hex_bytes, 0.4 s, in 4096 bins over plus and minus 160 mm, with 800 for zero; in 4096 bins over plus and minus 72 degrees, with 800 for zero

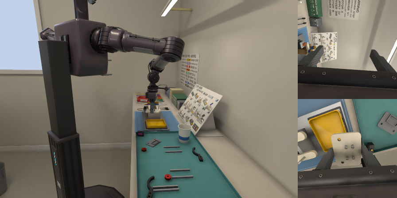R 30 340 1009, 0 100 -1, -13 0 -99, 62. L -334 108 1447, 100 0 4, 0 -100 0, 110. Base. Camera 1349, 0 26 97, 100 -2 0

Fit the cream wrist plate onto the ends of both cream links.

67345A73A8038096CF7E78097FD7FA800800800000800800800
